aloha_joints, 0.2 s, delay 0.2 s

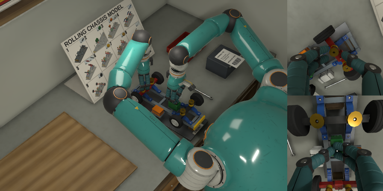R joints 119 54 -73 119 104 -89 -3, 391 -56 107, 0 0 -100, -8 100 0, 0, tips 0 -9 144, 12 4 143, -12 4 143. L joints 126 36 -82 76 -74 91 34, 531 -12 130, 0 0 -100, 84 -55 0, 25, tips 0 22 145, 12 -21 147, -12 -20 147. Torso joints 406. Base. Camera -258 808 1315, 46 -49 -74, -73 -68 -1
[2.203, 0.632, -1.424, 1.333, -1.290, 1.585, 0.595, 0.20, 0.000, 0.022, 0.145, 0.012, -0.021, 0.147, -0.012, -0.020, 0.147, 2.074, 0.936, -1.279, 2.073, 1.813, -1.561, -0.047, 0.00, 0.000, -0.009, 0.144, 0.012, 0.004, 0.143, -0.012, 0.004, 0.143, 0.406, 0.000, 0.000, 0.000]

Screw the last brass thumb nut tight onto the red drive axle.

[2.251, 0.647, -1.502, 1.340, -1.232, 1.538, 1.506, 0.20, 0.000, 0.022, 0.145, 0.012, -0.020, 0.147, -0.012, -0.020, 0.147, 2.066, 0.931, -1.285, 2.074, 1.804, -1.550, -0.046, 0.00, 0.000, -0.009, 0.145, 0.012, 0.008, 0.145, -0.012, 0.008, 0.145, 0.405, 0.000, 0.000, 0.000]
